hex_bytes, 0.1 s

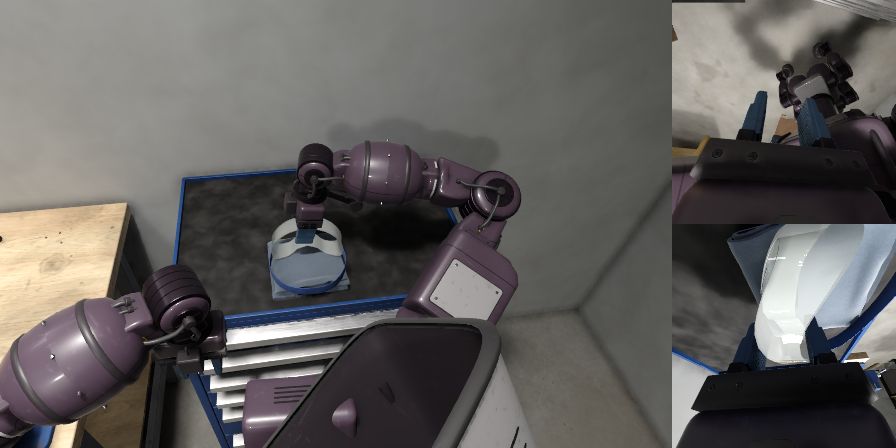R -54 725 684, -17 98 -4, 19 -1 -98, 48. L -194 667 337, -1 100 0, 98 1 18, 40. Camera 805, 2 72 69, 100 -3 0

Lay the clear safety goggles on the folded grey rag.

8008008008008008008B380080080080080080092F
